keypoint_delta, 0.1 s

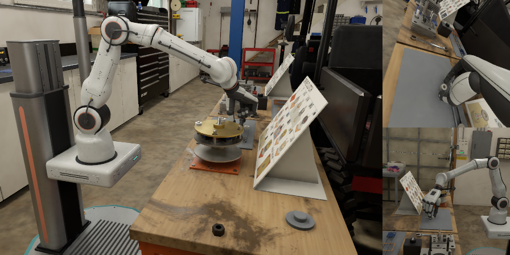R 210 396 1174, 3 100 2, 73 -3 69, 16, tips 21 40 176, 22 93 178, 9 62 105, -14 58 94, -30 56 84. Base. Camera 419, 0 33 94, 100 -1 0

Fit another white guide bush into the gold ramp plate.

R500500500506499505495499495t500505500i500495500m500500500l500500500 B500500500
